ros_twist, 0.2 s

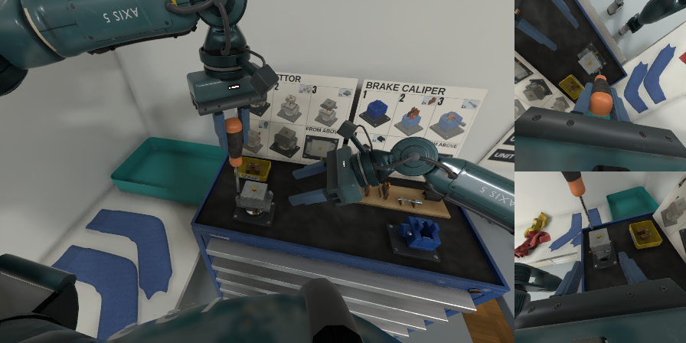R 433 15 125, -3 83 -56, 100 3 0, 66. L 415 145 237, 0 -1 -100, -65 76 0, 29. Base. Head 15 44. Camera 109 21 472, 69 18 -70, 25 -97 0

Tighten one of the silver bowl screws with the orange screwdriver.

right_twist: {linear: {x: 0.000, y: 0.000, z: 0.000}, angular: {x: 0.00, y: 0.00, z: 0.00}}
right_gripper: {position: 0.066}
left_twist: {linear: {x: -0.005, y: 0.005, z: -0.001}, angular: {x: 0.01, y: 0.00, z: 2.24}}
left_gripper: {position: 0.000}
cmd_vel: {linear: {x: 0.000, y: 0.000}, angular: {z: 0.00}}
head: {pan: 0.00, tilt: 0.00}
